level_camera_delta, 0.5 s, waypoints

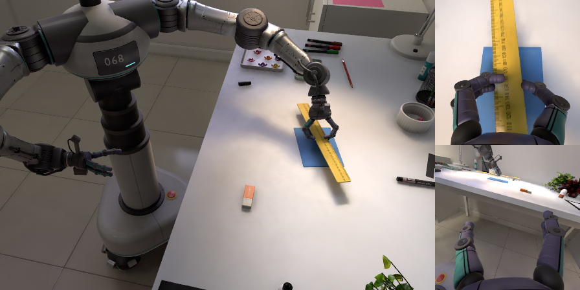R -260 638 581, 100 7 1, 3 -28 -96, 83, tips 0 -50 96, 8 49 97, -8 49 97. L 275 633 649, 9 73 -67, -99 12 0, 23, tips 0 21 84, 8 -8 83, -8 -19 86. Camera 664, 0 71 71, 100 0 0

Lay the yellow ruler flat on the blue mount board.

R500500500 L499515501500500500485t500495498i500500500m500510496
